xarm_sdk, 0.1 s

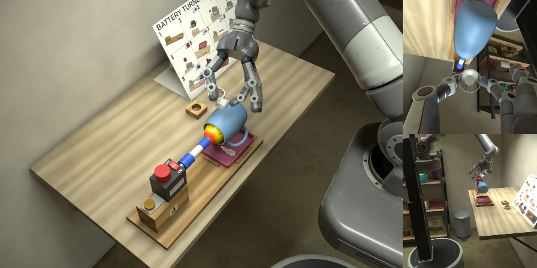R 518 -128 271, -9 70 -71, -99 -14 -1, 35, tips 0 -30 176, 30 94 177, 0 28 178, -30 95 177. Base. Camera 139 567 1056, 35 -53 -77, -85 -52 -3
arm.set_servo_cartesian([517.9, -128.3, 271.3, -179.5, 44.6, -81.7])
arm.set_gripper_position(194)
arm.move_thumb(0.0, -30.3, 175.9)
arm.move_index(30.3, 94.1, 176.6)
arm.move_middle(0.0, 27.8, 178.0)
arm.move_ring(-30.3, 94.7, 176.6)
base.move(0.0, 0.0, 0.0)

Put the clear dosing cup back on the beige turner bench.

arm.set_servo_cartesian([517.4, -124.6, 275.1, -180.0, 35.0, -82.0])
arm.set_gripper_position(112)
arm.move_thumb(0.0, -22.1, 173.9)
arm.move_middle(0.0, 16.6, 174.8)
